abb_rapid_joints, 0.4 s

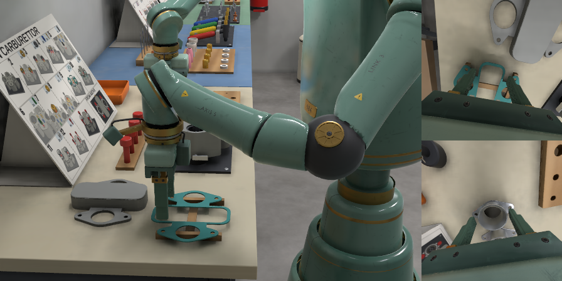R joints 86 69 -108 109 -125 77 -53, 397 -367 39, 0 0 -100, -96 28 0, 72. L joints 49 25 -51 91 94 -127 75, 482 162 39, 1 0 -100, -28 -96 0, 68. Torso joints 374. Base. Camera 590 1008 529, -20 -89 -40, -98 22 -1
T_ROB_R: MoveAbsJ [85.5,69.1,-108.1,108.6,-124.7,77.3,-53.0], vmax, fine, tool0;
T_ROB_R: g_MoveTo 71.9;
T_ROB_L: MoveAbsJ [49.1,25.3,-50.9,91.1,93.5,-127.4,75.4], vmax, fine, tool0;
T_ROB_L: g_MoveTo 67.8;
Set_torso [374.2];
Set_base [0.0,0.0,0.0];

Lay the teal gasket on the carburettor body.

T_ROB_R: MoveAbsJ [85.6,69.1,-108.1,108.7,-124.8,77.4,-52.9], vmax, fine, tool0;
T_ROB_L: MoveAbsJ [48.9,25.3,-51.1,90.9,93.3,-127.2,75.2], vmax, fine, tool0;
T_ROB_L: g_MoveTo 65.5;
